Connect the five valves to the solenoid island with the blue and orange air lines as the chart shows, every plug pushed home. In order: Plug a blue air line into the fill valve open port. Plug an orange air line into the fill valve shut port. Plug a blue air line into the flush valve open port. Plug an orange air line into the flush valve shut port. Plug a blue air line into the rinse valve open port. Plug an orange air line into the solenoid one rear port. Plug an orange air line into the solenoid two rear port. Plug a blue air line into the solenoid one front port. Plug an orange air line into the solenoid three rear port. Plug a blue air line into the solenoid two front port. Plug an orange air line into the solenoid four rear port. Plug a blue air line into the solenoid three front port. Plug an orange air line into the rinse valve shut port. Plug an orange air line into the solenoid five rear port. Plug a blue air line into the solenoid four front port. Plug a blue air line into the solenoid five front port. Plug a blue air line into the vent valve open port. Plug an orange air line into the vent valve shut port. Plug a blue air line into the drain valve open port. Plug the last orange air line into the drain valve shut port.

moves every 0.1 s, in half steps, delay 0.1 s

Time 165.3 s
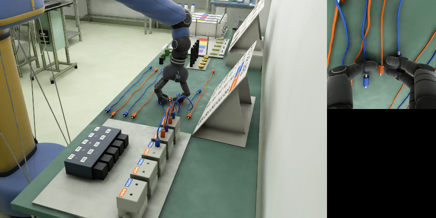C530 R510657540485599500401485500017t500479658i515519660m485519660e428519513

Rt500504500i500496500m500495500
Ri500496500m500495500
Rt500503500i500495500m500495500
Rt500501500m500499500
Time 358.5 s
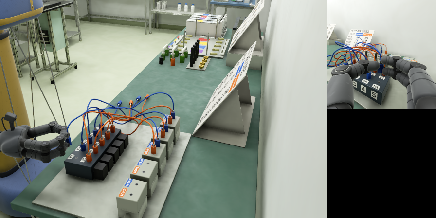C530 R434630422599502514514498401004t500484659i515508661m485513660e287537426

R515510506e510526506
R509502504e511516503
R505502504
hold
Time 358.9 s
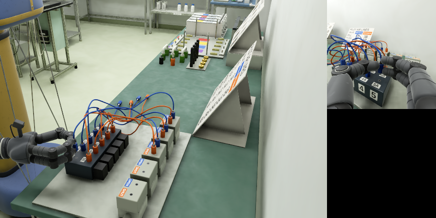C530 R437632423599501513513498401004t500484659i515508661m485513660e289540427

R502498504
hold
hold
hold
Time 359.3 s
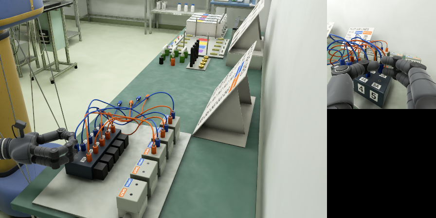C530 R438632423599501513513498401004t500484659i515508661m485513660e289540427

R492510502496500500500
R486522503493500499500
R491518505
R502506504
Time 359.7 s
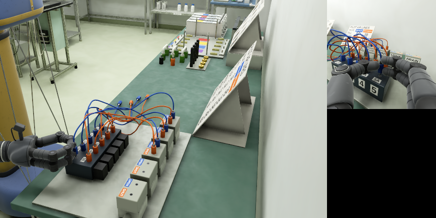C530 R436636423599502513513495401004t500484659i515508661m485513660e290543427

R506500503
R506502503
R502502504
R497502504
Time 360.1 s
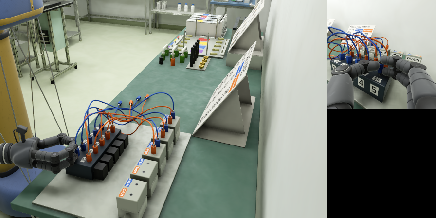C530 R437637423599501513513495401004t500484659i515508661m485513660e291544428

R496506502
R496508502
hold
hold
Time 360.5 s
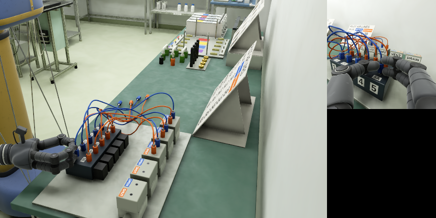C530 R437638423599501513513495401004t500484659i515508661m485513660e291544428

hold
R496510502
R495514503
R492518502
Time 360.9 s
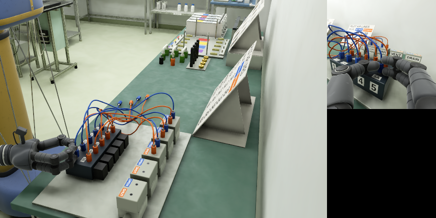C530 R437639423599501513513495401004t500484659i515508661m485513660e292545428

R494516501t500505497m500496498
R491516500
Rt500506497i500494497
R494508501
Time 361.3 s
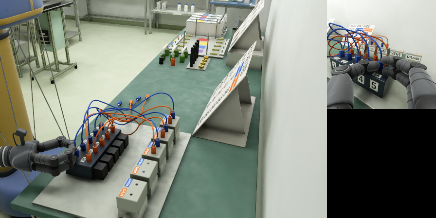C530 R437639423599501513513494401004t500483659i515509661m485512660e292546428

R495502503t500507496m500495497
R497500504
R497498504t500508496i500493496
hold
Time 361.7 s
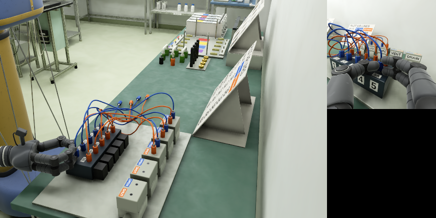C530 R437639423599502513513495401004t500484659i515508661m485512660e291545428

R497498504t500509495i500492496m500494497
hold
hold
R497494504t500510494i500491495m500493496
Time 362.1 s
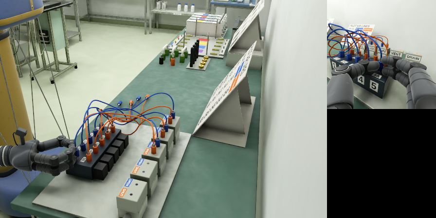C530 R437639423599501513513495401004t500484659i515508661m485512660e291545428

R497490504
R497484504t500511493i500490494m500492495
R497482504
R497476504
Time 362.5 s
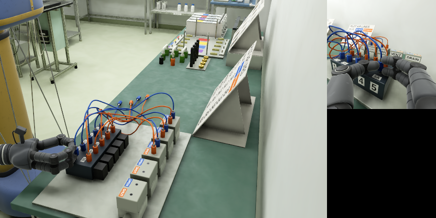C530 R437637423599502513513495401004t500484659i515508661m485512660e290543428

R496470502t500513492i500489493m500491494
R486456499
R475444500
R472422499499500503500t500514491i500488492m500490494
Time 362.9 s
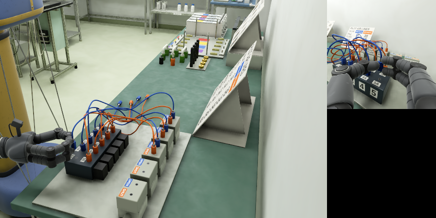C530 R434629423599502512513495401004t500484659i515508661m485512660e285537427

R482404505498498505500
R509400529490498510500
R535412561476498515500t500515491i500487492m500489494
R553434580461494517500
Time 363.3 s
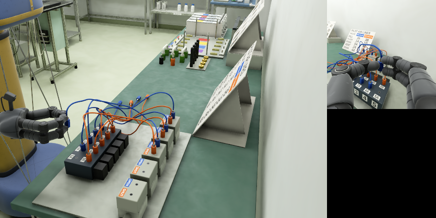C530 R436610429599509512513488402004t500484659i515508661m485512660e274522426

R557452588448490517500t500516490i500486491m500488493
R557466588437486518500
R550472584428482519500
R546478580423478517500t500517489i500485491m500487493
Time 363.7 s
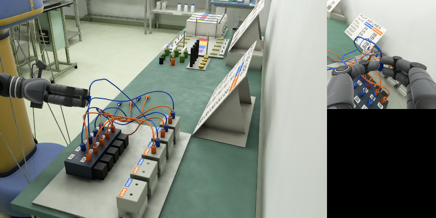C530 R448603446595527512525448418004t500484659i515508661m485512660e274519425

R542482577422474515500e536498494
R542484573420468516500t500518488i500484490m500486492
R542486573414462517500
R539492572416458516500
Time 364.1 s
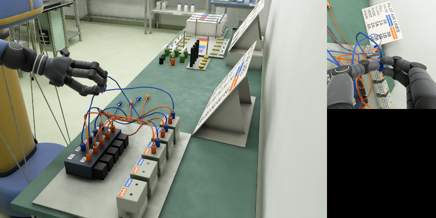C530 R457601461589545512546417468003t500484659i515508661m485512660e283519424

R534494563419456514500
R533494561422452515500
R533496561425450513500e581498499
R533500561427446512500
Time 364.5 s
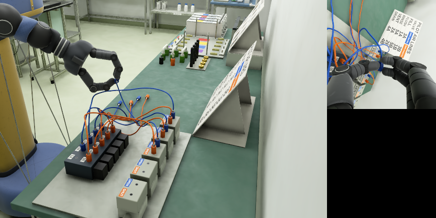C530 R465602474579560511553423534003t500484659i515508661m485512660e298521423

R535500561427442512500
R533504560428440514500
R533506560431438515500
R533508560435436515500e607484517
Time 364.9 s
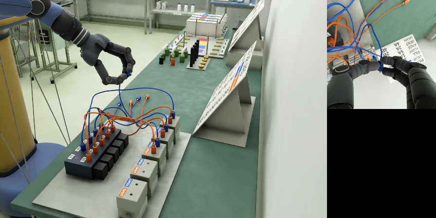C530 R472603486569572509530460587004t500484659i515508661m485512660e318520425

R532510562440434515500
R533512561441432514500
R532514562442428515500
R533516561445428516500e619474542
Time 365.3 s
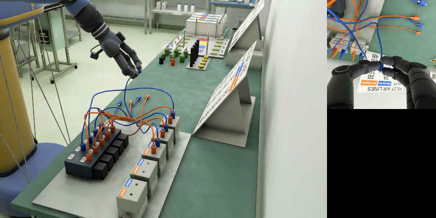C530 R479607498556582508481503598004t500484659i515508661m485512660e342516430

R534520563451426518500e620470549
R535524565454424520500e621472555
R535530565459426520500e618480561
R534538566463426520500e619482572
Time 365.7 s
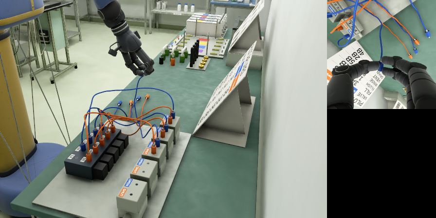C530 R487613511540591506431526567004t500484659i515508661m485512660e367510442

R532548562467426523500
R528560555471430527500
R525570550478434526500
R517590543483442527500
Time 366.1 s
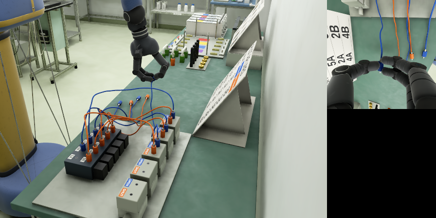C530 R493627523520598503403519516004t500484659i515508661m485512660e391509459

R513598532487452526500e589534593
R511594524491472521500e574538585
R505584518495490516500
R501566511497500511500
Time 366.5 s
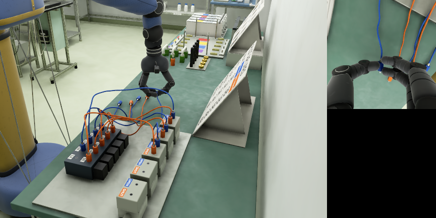C530 R495647528502600500400503493004t500484659i515508661m485512660e407516476

R498552505498500505500
R498534501499500503500
R496524502
hold
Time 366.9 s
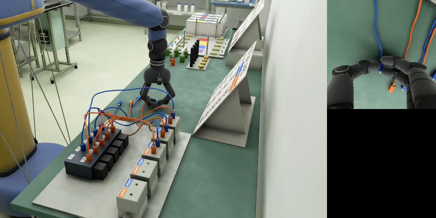C530 R495656528499600500400499492004t500484659i515508661m485512660e410522480

hold
R499498503t500519487m500485491
hold
hold
hold
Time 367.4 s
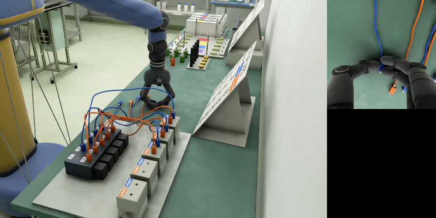C530 R495657528499600500400499493004t500484659i515508661m485512660e410522481

R498498501
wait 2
R498500501499502498500
R498500501501502497500t500519488
Rt500513491i500490493m500491494
Rt500502497i500503497m500501497
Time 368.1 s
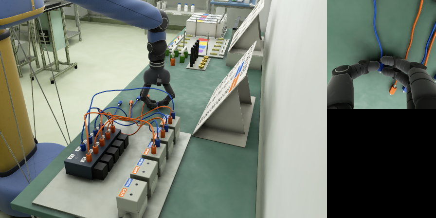C530 R495657528500600500400500493004t500484659i515508661m485512660e409522480

Rt500493501i500512499m500509500
Rt500492501i500513500m500509500
Rt500492501i500511501m500508501
Rt500497499i500505500m500503500
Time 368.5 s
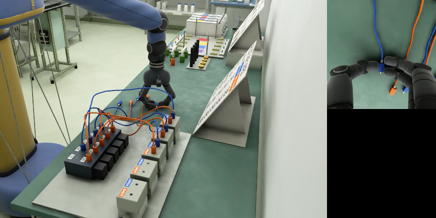C530 R495657528500600500400500493019t500478660i515519660m485520660e409523480

Ri500501500m500501500
R498496501
R499498498
R502498495
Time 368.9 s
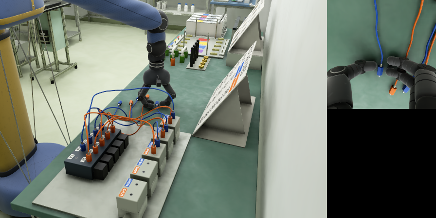C530 R495657528500600500400500493023t500476658i515522660m485522660e409523479

R501498493
R500496496
hold
hold
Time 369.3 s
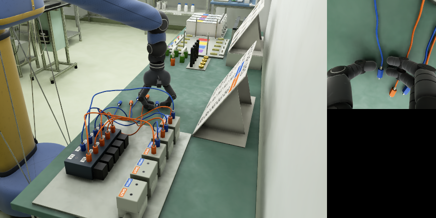C530 R495657526500600500400500493023t500476658i515522660m485522660e409523479

hold
hold
R498496508498504501500
R498496517498508501500
R497496520500510500500
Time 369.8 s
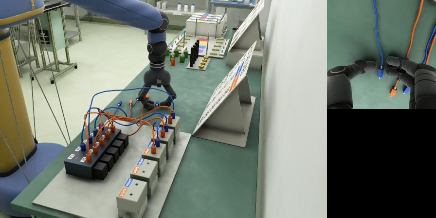C530 R495657528500600500400500496023t500476658i515522660m485522660e410523480

R497496515500508500500
R499496510
hold
hold
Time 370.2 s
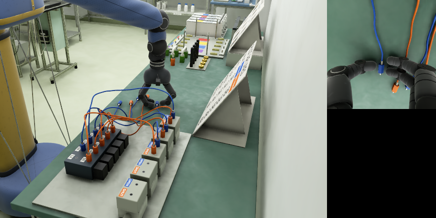C530 R495657530500600500400500500023t500476658i515522660m485522660e410523481

Rt500505500i500496500m500496500
Ri500495500m500495500
Rt500505500i500495500m500495500
Rt500503500i500495500m500495500
Rt500503500i500495500m500495500
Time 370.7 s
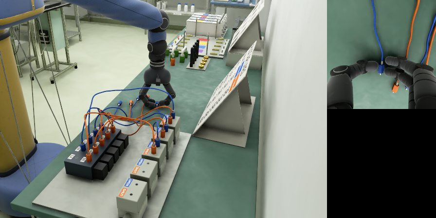C530 R495657530500600500400500500013t500482658i515517660m485517660e410523481

Rt500503500i500495500m500495500
Rt500503500i500495500m500495500
Rt500499500i500495500m500499500
Ri500495500m500501500
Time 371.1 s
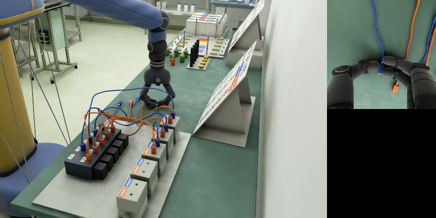C530 R495657530500600500400500500006t500484659i515511660m485513661e410523481

Ri500495500
Ri500494500
Rt500501500i500498500m500499500
Rt500505498i500498498m500496498
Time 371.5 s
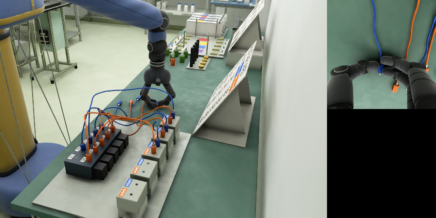C530 R495657530500600500400500500005t500482659i515506661m485514660e410523481

R498492501
R498486501i500498498
R499476503i500497498
R497470504t500505498i500496498m500496499
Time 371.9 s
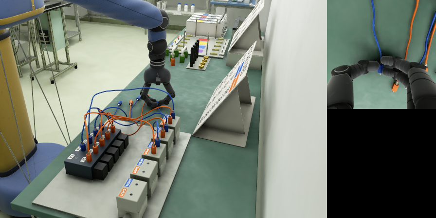C530 R495655529500600500400500500004t500484659i515507661m485513660e410522480

R497472504i500496497m500496498
R499480503
Rt500506497i500494497m500494498
R498494501
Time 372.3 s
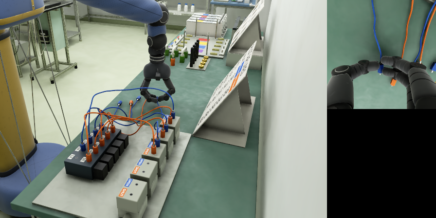C530 R495651530500600500400500500004t500484659i515507661m485513660e409520479

R498496501t500507496m500494497
Rt500508496i500493496m500493497
hold
Rt500509495i500492495m500492496
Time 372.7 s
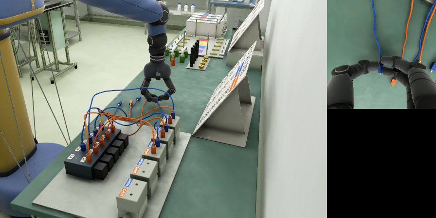C530 R495651530500600500400500500003t500484659i515507661m485512661e409520479

R498492501
R495474498500502496500t500510494
R492454493500506488500
R486430487504516482500t500511494i500491495m500491495e452472437
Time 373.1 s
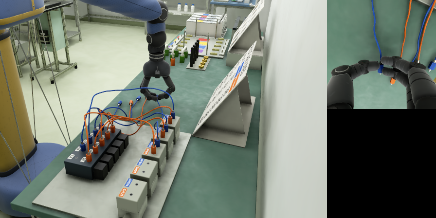C530 R495646529504600500400504502003t500484659i515507661m485512661e406517475

R482416480506528478500e439468426
R481404474512544475500t500512493i500490494m500490494e426474419
R479402470516554475500
R476410465521562475500t500513492i500489493m500489494
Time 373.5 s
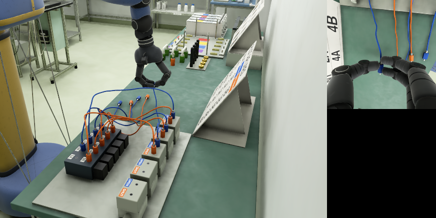C530 R491627523522597503407520532003t500484659i515507661m485512661e390510458

R473420458525568475500
R471434450531572477500
R468446445535574476500t500515491i500488492m500488493e386518428
R466456441539576479500e385522435
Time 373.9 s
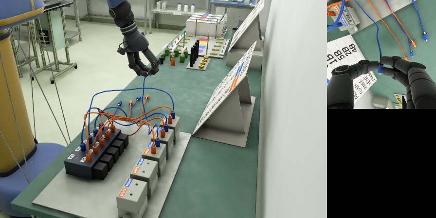C530 R486612512542591505442522578003t500484659i515507661m485512661e367512441

R464464442542574482500e383524441
R466472441548574483500t500516490i500487492m500487493e383526448
R466476441553574485500
R466478441556572486500i500486491m500486492
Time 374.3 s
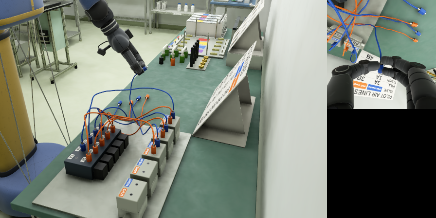C530 R479606500556582507495495600003t500484659i515507661m485512661e343517431

R464482442556570486500t500517489m500485492
R465484444560568485500
R466484446563566486500e386510475
R467486443565562485500t500519488i500485490m500484491
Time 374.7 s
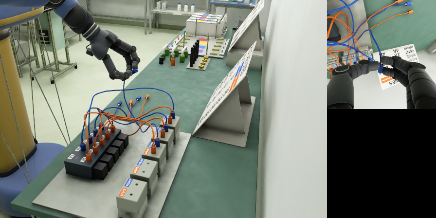C530 R472602487568573508541453578003t500484659i515507661m485512661e320520425

R466490446568560486500
R465492444570558487500
R465492444572556486500
R465496444574552485500
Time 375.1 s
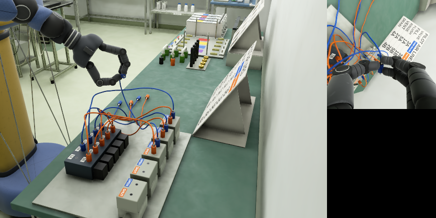C530 R465600475579561510558422521002t500485659i515507661m485512661e299521424

R462498443576548484500
R461500441578546485500
R460502440578542485500
R458506436579536482500
